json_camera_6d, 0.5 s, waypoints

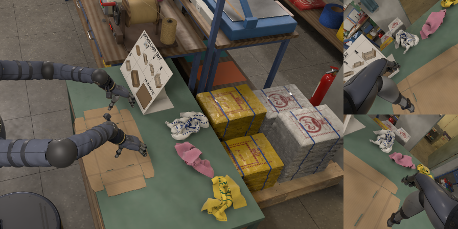R -188 172 1574, -15 70 70, 92 -16 35, 96, tips 15 -12 123, 21 106 124, 4 106 125, -13 107 122, -28 104 102. L -252 -39 1755, -15 70 70, -92 16 -35, 96, tips 15 12 123, 21 -106 124, 4 -106 125, -13 -107 122, -28 -104 102. Base. Camera 2270, 11 -69 -72
{"right": {"position": [-0.188, 0.172, 1.574], "rotation": [-0.356, -0.696, 0.623, 0.923, -0.156, 0.352], "gripper": 0.096, "thumb": [0.015, -0.012, 0.123], "index": [0.021, 0.106, 0.124], "middle": [0.004, 0.106, 0.125], "ring": [-0.013, 0.107, 0.122], "little": [-0.028, 0.104, 0.102]}, "left": {"position": [-0.252, -0.039, 1.755], "rotation": [0.353, 0.698, -0.623, -0.924, 0.155, -0.350], "gripper": 0.096, "thumb": [0.015, 0.012, 0.123], "index": [0.021, -0.106, 0.124], "middle": [0.004, -0.106, 0.125], "ring": [-0.013, -0.107, 0.122], "little": [-0.028, -0.104, 0.102]}, "base": [0.000, 0.000, 0.000]}

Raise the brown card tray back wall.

{"right": {"position": [-0.185, 0.170, 1.581], "rotation": [-0.355, -0.701, 0.619, 0.924, -0.160, 0.348], "gripper": 0.096, "thumb": [0.015, -0.012, 0.123], "index": [0.021, 0.106, 0.124], "middle": [0.004, 0.106, 0.125], "ring": [-0.013, 0.107, 0.122], "little": [-0.028, 0.104, 0.102]}, "left": {"position": [-0.252, -0.034, 1.773], "rotation": [0.354, 0.699, -0.622, -0.924, 0.157, -0.349], "gripper": 0.096, "thumb": [0.015, 0.012, 0.123], "index": [0.021, -0.106, 0.124], "middle": [0.004, -0.106, 0.125], "ring": [-0.013, -0.107, 0.122], "little": [-0.028, -0.104, 0.102]}, "base": [0.000, 0.000, 0.000]}
